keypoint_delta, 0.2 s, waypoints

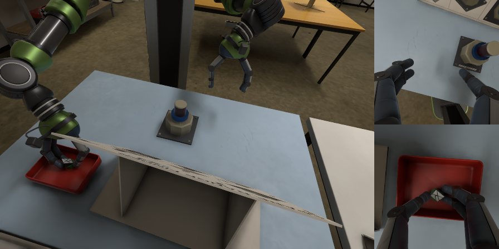R -291 472 252, -3 94 -34, -100 0 7, 21, tips 0 -20 145, 12 19 146, -12 18 146. L 165 345 487, -2 91 -42, -100 0 5, 89, tips 0 54 145, 12 -52 147, -12 -52 146. Base. Camera 1316, 7 75 66, 100 -9 0

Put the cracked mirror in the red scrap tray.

R500491500519500499482500502t500488500i500512500m500515500 L500500500495500500504500500t500501500i500500500m500499500 B500500500
